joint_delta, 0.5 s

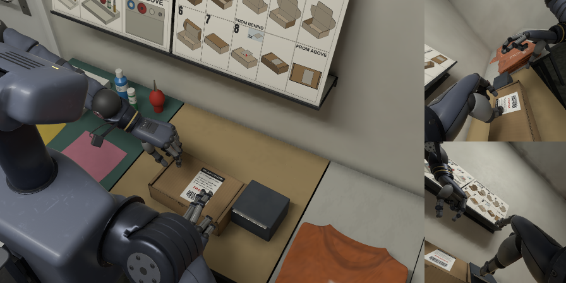R joints -26 45 -57 129 65 72 -70, 304 -148 177, 95 3 -32, 32 1 95, 96, tips 15 -12 123, 24 105 124, 7 106 126, -10 40 66, -21 40 59. L joints 97 42 -123 123 60 -6 19, 394 -1 181, 6 -34 -94, -16 92 -35, 14, tips 15 -26 125, 15 -67 125, 6 -43 74, -10 -41 66, -21 -39 59. Torso joints 749. Base. Camera -189 -482 1135, 56 34 -76, 50 -87 -2

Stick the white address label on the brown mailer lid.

R500500500500501500499500t500501501i500500500m500500500r500500500l500500500 L660489334519543614505538t500528500i500471500m500500499r500500500l500500500 B500500500
